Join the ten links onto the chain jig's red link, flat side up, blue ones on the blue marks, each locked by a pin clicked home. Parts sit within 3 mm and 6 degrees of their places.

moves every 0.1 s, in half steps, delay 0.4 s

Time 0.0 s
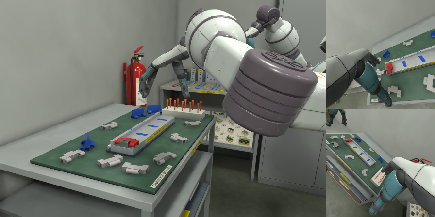C515 R594521577500600500401500511119t521486652i530630654m506630655e698542613 L502544469500600500599500489119t522514652i530370654m506370654e542519355

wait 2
L500502500
R500502500e507496498 Le501496498
Re511492496 Le504494498
Re514488496
Re514486496 Le503492497
Re515484495
Re518482495 Le503488497
Re521482494 Le504486495
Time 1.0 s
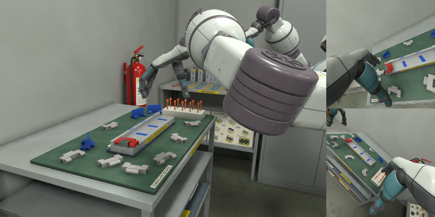C515 R594522577500600500401500511119t521486652i530630654m506630655e699541612 L502544469500600499599500489119t522514652i530370654m506370654e543519355

Re522478493 L500500500e505482497
Re525476493 Le504484495
Re525476493 Le504486495
Re522478493 Le504486498
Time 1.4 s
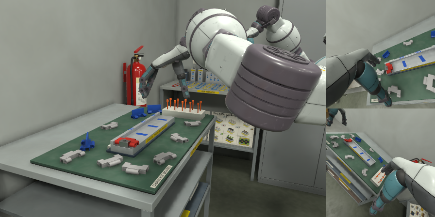C515 R594522577500600501401500511119t521486652i530630654m506630655e702538612 L502544469500600499599500489119t522514652i530370654m506370654e543517354

Re525474493 Le505480497
Re529468491 Le507476495
Re530464490 L500502500e507474495
Re530464490 Le507476495
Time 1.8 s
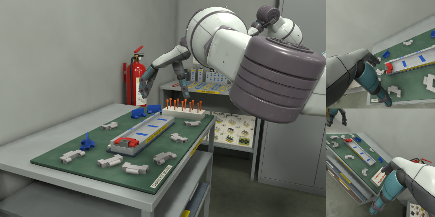C515 R594522577500600500401500511119t521486652i530630654m506630655e707533610 L502544469500600499599500489119t522514652i530370654m506370654e544513354

R500502500e528464490 Le507476495
Re528464490 Le507474498
Re526464491 Le507474495
Re524466491 L498502499e507474498
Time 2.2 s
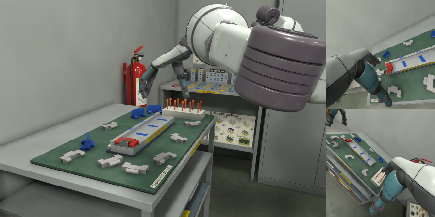C515 R594522577500600501401500511119t521486652i530630654m506630655e712526609 L502544469500600499599500489119t522514652i530370654m506370654e545508353

Re522466493 Le507476498
Re522464493 Le507474498
Re519468493 Le507478498
Re517470493 L500500500e508478499
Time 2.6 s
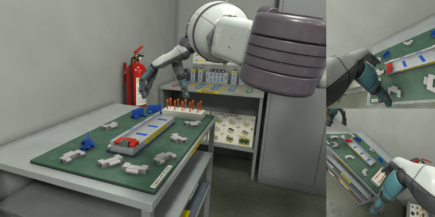C515 R594522577500600501401500511119t521486652i530630654m506630655e717519607 L502544469500600499599500489119t522514652i530370654m506370654e547503352

Re518464495 Le510472501
Re521456494 Le511468499
R501502498e518458495 L500502500e513468501
Re517458496 Le513468501
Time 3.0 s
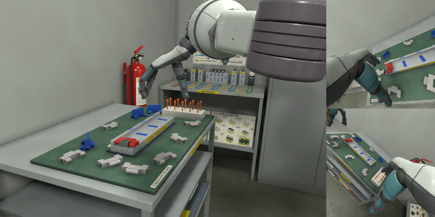C515 R594522577500600501401500511119t521486652i530630654m506630655e722512606 L502545469500600499599500489119t522514652i530370654m506370654e548498352

Re515460498 Le514466502
Re515458498 Le516466503
R500498500e514456499 Le517462505
Re513456501 Le519462506
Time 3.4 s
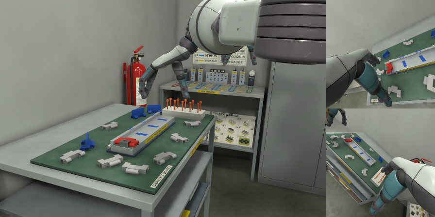C515 R594522577500600501401500511119t521486652i530630654m506630655e725504605 L502545469500600499599499489119t522514652i530370654m506370654e550492352

R500498500e511460502 L500500500e519466506
Re509468502 L500498500e519470506
R500498500e506474502 Le517476505
Re506478502 L500498500e516480503
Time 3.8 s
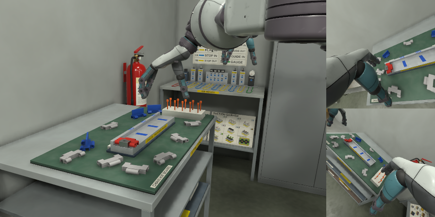C515 R594522577500600501401500511119t521486652i530630654m506630655e728495604 L502545469500600499599499489119t522514652i530370654m506370654e553484353

Re506480502 L498496499e513482503
Re504484501 Le511482502
R502496501 L500496500
R501496498e504492501 L500494500e509488502
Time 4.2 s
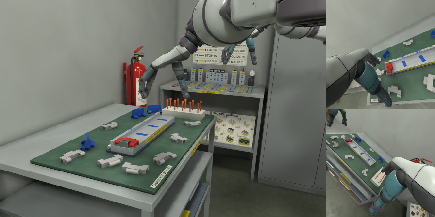C515 R594522577500600501401500511119t521486652i530630654m506630655e729487605 L502545469501600499599499488119t522514652i530370654m506370654e557478354

Re502494501 Le507492501
hold
hold
hold
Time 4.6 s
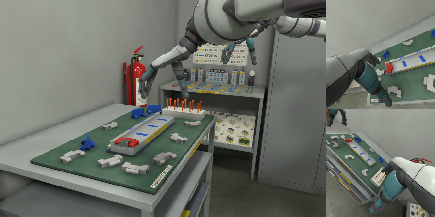C515 R594522577500600501401500511119t521486652i530630654m506630655e730484606 L502544469501600499599499489119t522514652i530370654m506370654e559475355

L497492500
hold
hold
B501501497
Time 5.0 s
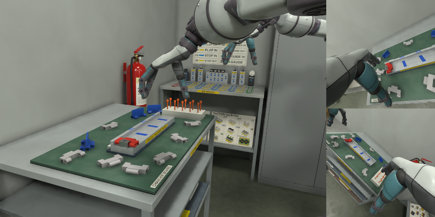C515 R595522577500600501401500511119t521486652i530630654m506630655e730483606 L502545469501600499599499489119t522514652i530370654m506370654e560474355

B505505491
B510511481
B516516471
B521521462
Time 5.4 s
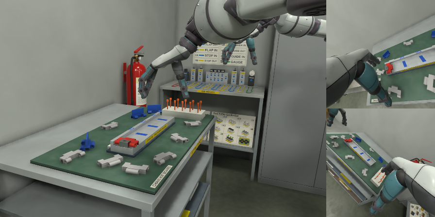C515 R594522577500600501401500511119t521486652i530630654m506630655e730483606 L502544469501600500599499489119t522514652i530370654m506370654e560474355

B526525454
B530529447
B534531441
R499500502 B536533437
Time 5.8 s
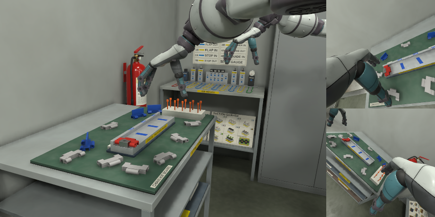C515 R598522578500600501401500516119t521486652i530630654m506630655e734483600 L500544475500600499599500484119t522514652i530370654m506370654e552474358

B538535434
B538536432
B539536431
B538535433
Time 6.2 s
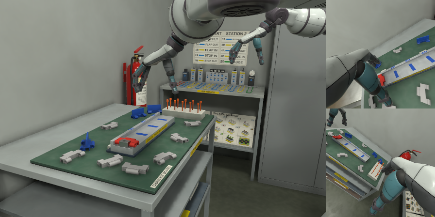C515 R605521579500600501405500530119t521486652i530630654m506630655e743483581 L493544492500600500595500469119t522514652i530370654m506370654e528474368

B537534436
B534532440
B531529445
B527526452
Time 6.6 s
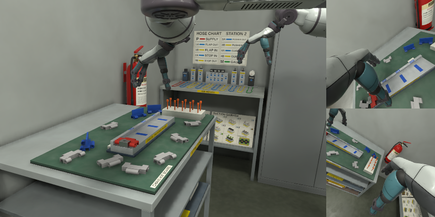C515 R615521580500600501412500548119t521486652i530630654m506630655e752483555 L489544516500600499587499452119t522514652i530370654m506370654e499474388

B522522459
B517517468
B512512477
B507507488
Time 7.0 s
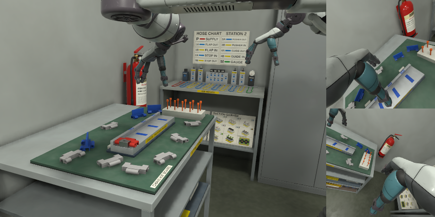C515 R624521579500600501422500563119t521486652i530630654m506630655e754483530 L488544538500600499578499437119t522514652i530370654m506370654e476474411

hold
hold
hold
hold
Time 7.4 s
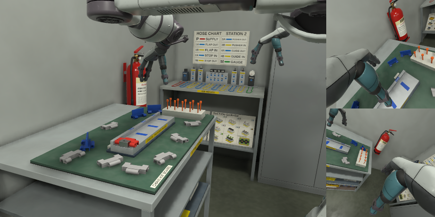C515 R629521578500600501428500570119t521486652i530630654m506630655e754483517 L490544549500600499572499430119t522514652i530370654m506370654e466474424

hold
hold
Lm500501500
Li498500500m500515501
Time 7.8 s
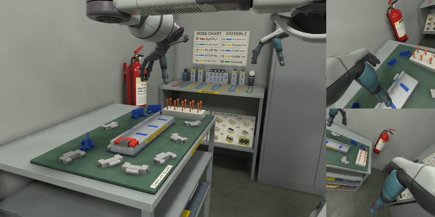C515 R630521578500600501429500571119t521486652i530630654m506630655e754483516 L491544551500600499571500429119t522514652i530370654m506370654e465474425

Li495500500m500552485
Li493500499m502570456
Li494500499m503556445
Lm502525458
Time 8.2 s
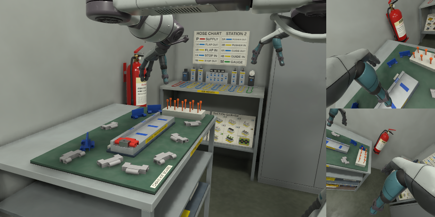C515 R630522578500600501429500571119t521486652i530630654m506630655e754483516 L490544551500600499571500429119t522514652i530370654m506370654e465474425

hold
Lm500502492
Lm500501494
hold
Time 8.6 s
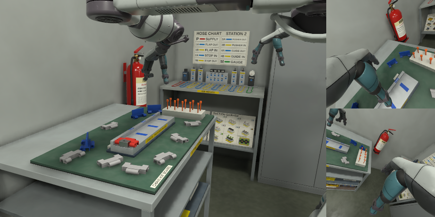C515 R630521578500600501429500571119t521486652i530630654m506630655e754483516 L491544551500600499571500429091t522514652i524371653m507433627e465474425

hold
Ri498500500m500484500
Ri495500500m500452488
Ri493500499m502431459
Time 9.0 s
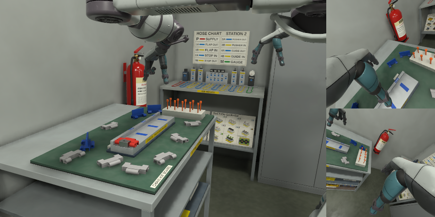C515 R630521578500600501429500571119t521486652i530630654m506630655e754483516 L490544551500600499571500429085t522514652i522371653m508446595e465474425

Ri494500499m503443442
Rm503472452
Rm501493476
Rm500499493
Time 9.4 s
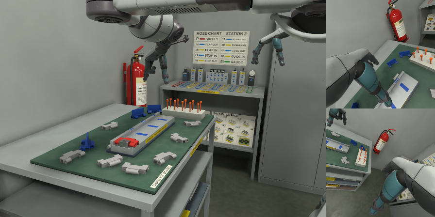C515 R630521578500600501429500571119t521486652i529630654m506621655e754483516 L490544551500600499571500429085t522514652i522371653m508446593e465474425

hold
hold
hold
hold
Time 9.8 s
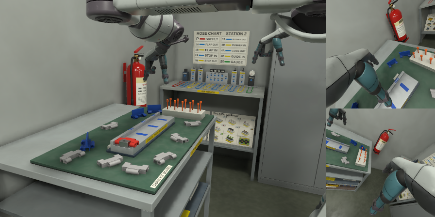C515 R630521578500600501429500571086t521486652i522629653m509555597e754483516 L491544551500600499571500429085t522514652i522371653m508446593e465474425

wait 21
L503500481500504500500t500498501i499509502
L506502463500508500500t500495501i500513502
L506510444500510500500t500492501i500515501
L509522436500512500500t500489501i500512500
L510530431500512500500t500488501i500510500e482508439
L510532434498510499500i500510500e483508440
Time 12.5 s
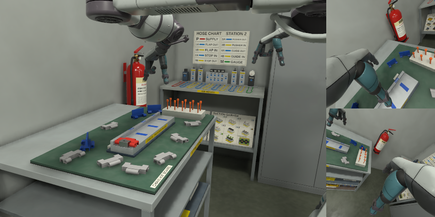C515 R630522578500600501429500571086t521486652i522629653m508555593e754483516 L491544550500600499570500428084t522514652i522372653m508446593e464474424

L509532436498508499500t500495498i500511500e485510441
L509536436498508499500t500494499i500511500e488516441
L510534434498510499500t500491499i500511500e489514440
L510532434500510500500t499490500i500511500e491512441
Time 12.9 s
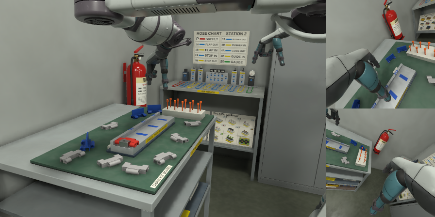C515 R630521578500600501429500571086t521486652i522629653m508555593e754483516 L493548538499600500564500423063t522501655i522390654m508446593e461476413

L510536434500510500500t500489500i501510500
L509534436498508499500t500489500i500504500
L509534436498508499500t500488500i500504500
L510534434498508499500t500489500
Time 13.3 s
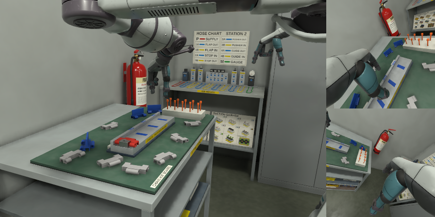C515 R630521578500600501429500571086t521486652i522629653m508555593e754483516 L495554524500600500559500419048t522493653i522403654m508446593e458478400

L510534434500510500500t500501500i499500500e497510439
L509534436500510500500t500499500i500505500m500500499e500506439
L509536436500510500500i500501500m500499500e503510439
L509534436498508499500t500495500e504510437
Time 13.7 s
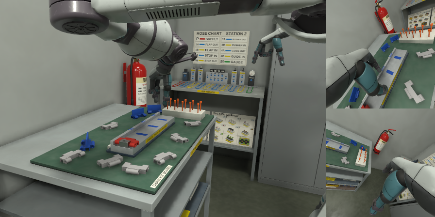C515 R630521578500600501429500571086t521486652i522629653m508555593e754483516 L497561511500600499553500415031t522480653i522411654m508446593e457482388

L513536434498508499500t500495500e506512439
L510534437500508500500t500499500e506510439
L509534436500510500500t500498500i500504500
L510538434498510499500t500499500i500500501
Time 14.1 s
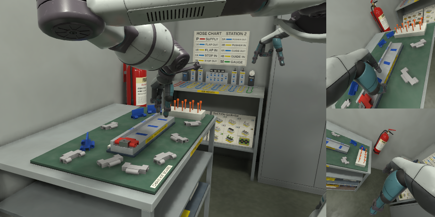C515 R630521578500600501429499571086t521486652i522629653m508555593e754483516 L499568497499600500547500412026t521477653i522414655m508446592e457484375

L507538437498510499500i500501500
L509540438498510499500t500498500i500498500
L508546443500508500500
L508548448500508500500
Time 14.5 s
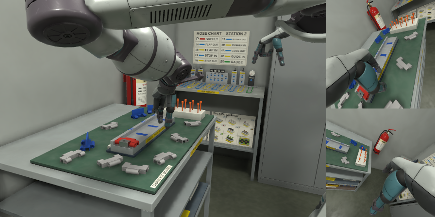C515 R630522578500600501429500571086t521486652i522629653m508555593e754483516 L502576484499600500542500409023t522473653i522414655m508445592e459486362

L508544464e510510474
L503534481e504506490
L500518494
hold
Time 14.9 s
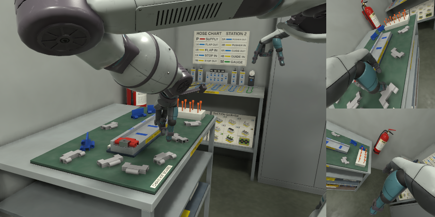C515 R630521578500600501429500571086t521486652i522629653m508555593e754483516 L503582472500600499536499407022t522472653i523414655m508445593e462489350

hold
L500500500
hold
hold
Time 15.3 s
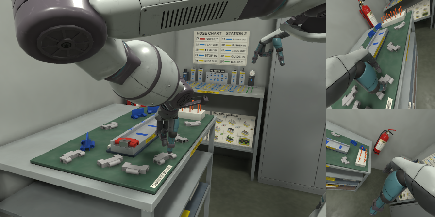C515 R630521578500600501429500571086t521486652i522629653m508555593e754483516 L505591466500600499533499406021t522471653i523413655m508445593e463491347

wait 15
L503522500501500498500
L503542500t500499500i500502500
L503542500t499496500i500505500
L500522500i500505500
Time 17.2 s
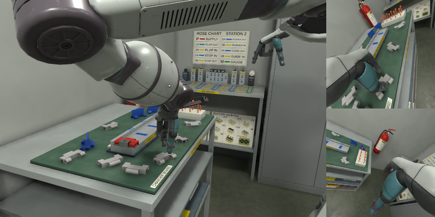C515 R630521578500600501429500571086t521486652i522629653m508555593e754483516 L505591466500600499533499406021t522471653i523413655m508445593e463491347

L500508500502496501500t500496500i501505500
L501504498500492500500t500496500i500506500
L501502498500488500500t500496500i500505500
L500500500500488500500t500496500i500506500
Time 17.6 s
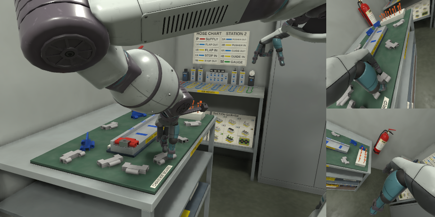C515 R630521578500600501429500571086t521486652i522629653m508555593e754483516 L505597466501600499533499406020t522470653i523415655m508445593e464494348

Lt500496500i500502500
L500500500t500498499i500504499
Lt501494499i501507498m500500497
L500496500t501491498i502510497m501501496
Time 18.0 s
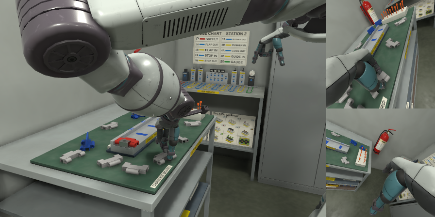C515 R630521578500600501429500571086t521486652i522629653m508555593e754483516 L505598466500600500538500408012t521465653i523421655m508445593e464496348

L500490500t501491498
L500482500t501490497i501510497m500500496e497486500
L500466500m500500496e495480496
L499452502m500500496e497474492
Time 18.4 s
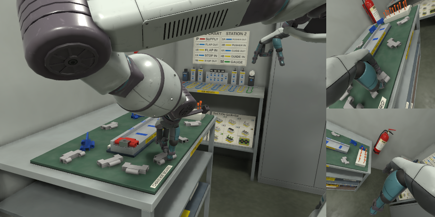C515 R630521578500600501429500571086t521486652i522629653m508555593e754483516 L505598466500600500541500409010t521464653i523423655m508445592e464497348

L493446508500512500500m500500496e496464489
L487448515500526500500
L481462518500534500500m500500496
L477474523500538500500
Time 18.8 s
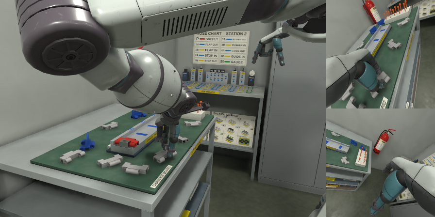C515 R630521578500600501429500571086t521486652i522629653m508555593e754483516 L505594466500600500541500409009t521464653i524424655m509445587e464494348

L475480526498538499500m500500497
L475482529498538499500
L474486530501538498500m500499498e488452529
L474488530501536498500
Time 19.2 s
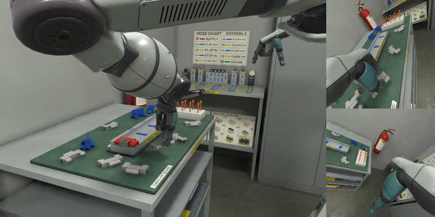C515 R630521578500600501429500571086t521486652i522629653m508555593e754483516 L503585468500600500527500404009t521464653i524424655m509445583e463487345

L471486530500536500500
L472486529498536499500e489448549
L469486529498536499500e490460545
L469488529500536500500e494482537
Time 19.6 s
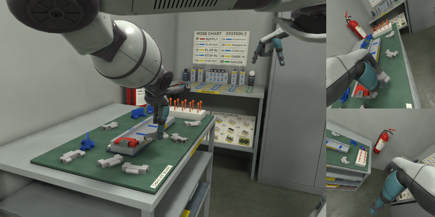C515 R630521578500600501429500571086t521486652i522629653m508555593e754483516 L498581473500600500499500400009t521464653i524424655m509445580e461478349

L472490529500538500500e495506530
L473488527500538500500
L476494524498538499500
L475494526500538500500
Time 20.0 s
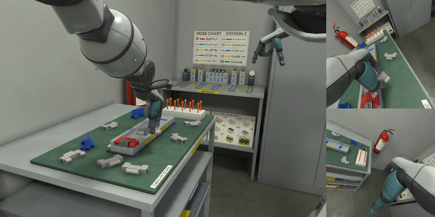C515 R630521578500600501429500571086t521486652i522629653m508555593e754483516 L492578479500600500474500403009t521464653i524424655m509445579e458468358

L476502524500538500500t502490498i501509498
L479514518500534500500
L484526510500522500500e498522530
L487534499500510500500
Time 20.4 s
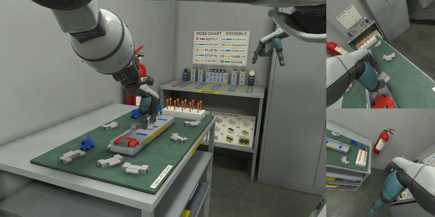C515 R630522578500600501429500571086t521486652i522629653m508555593e754483516 L487577484500600500452500412009t521464653i524424655m509445579e457471364

L494524498
L497510497
hold
hold
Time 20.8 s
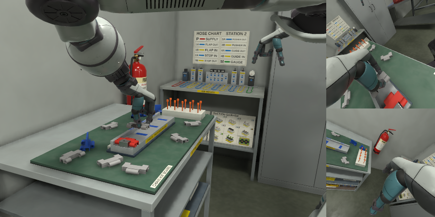C515 R630522578500600501429500571086t521486652i522629653m508555593e754483516 L482579489500600500431500428009t521463653i523423655m509445579e457477370

hold
hold
hold
L500500500
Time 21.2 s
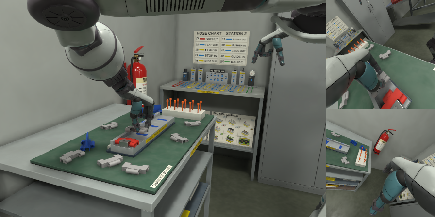C515 R630521578500600501429500571086t521486652i522629653m508555593e754483516 L481582488500600500430500429009t521463653i523423655m509445579e457479371

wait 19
L502510501
L500520503
L500528503
L497528503
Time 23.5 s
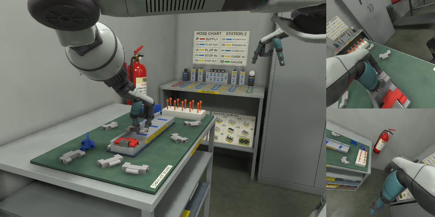C515 R630521578500600501429500571086t521486652i522629653m508555593e754483516 L481582488500600500430500429009t521463653i523423655m509445579e457479371

L499526502
L502518501t502493499i501508498
L502508501t500498500i500503500
L501504498t500501500i500499500
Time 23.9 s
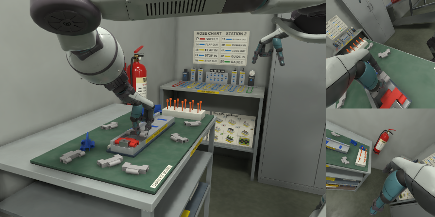C515 R630521578500600501429500571086t521486652i522629653m508555593e754483516 L481586489500600500430500429009t521463653i523423655m509445579e457481372

hold
L500500500499502502500i500499499
L503496503488502511500t500501500i500499500e498466533
L506492505479500521500t500503500i499497500
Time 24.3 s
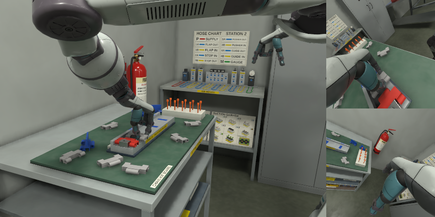C515 R630521578500600501429500571086t521486652i522629653m508555593e754483516 L481590489500600500430500429010t521464653i523423656m509445579e457483373

L506490508473500527500t500504500i499496500
L509496505471500527500t500503500
L506492500471500527500t500500499i500497500m500501505
L501490493473500527500t500498500m500500507e504468559
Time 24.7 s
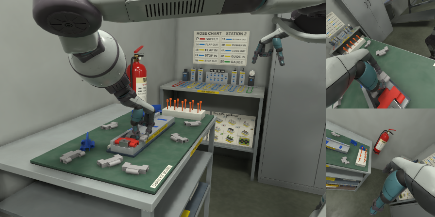C515 R629521578500600501429500571086t521486652i522629653m508555593e754483516 L481589489495600495429493429012t521465653i523421655m509445579e457481375

L495496485484500518500i500499500m500500507e501490523
L489500479493500508500i500501500m500499505
L481498486m500500503
L480502496m500500503
